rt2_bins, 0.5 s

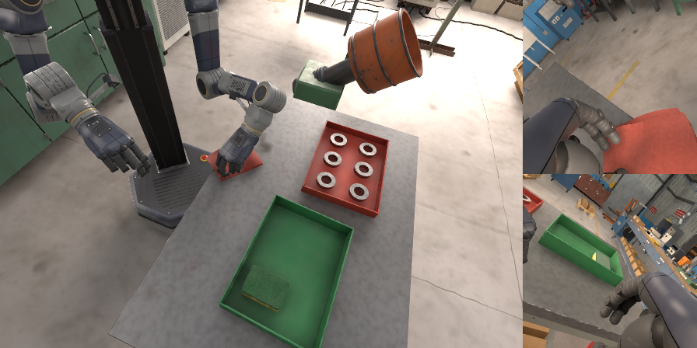R 480 -67 983, 30 17 -94, 82 47 34, 28, tips 15 26 124, 23 68 125, 7 68 125, -10 40 66, -21 39 59. L 474 166 869, 2 -5 -100, -39 92 -6, 27, tips 16 -26 124, 24 -68 125, 6 -68 125, -10 -40 66, -22 -39 59. Camera 924 19 1511, -50 28 -82, 40 92 7

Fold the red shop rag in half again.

0 128 128 128 128 128 128 182 128 128 128 128 128 128 128 128 128 128 128 128 128 128 128 140 116 128 127 129 81 185 128 128 128 128 128 128 128 128 128 128 128 128 128 128 128
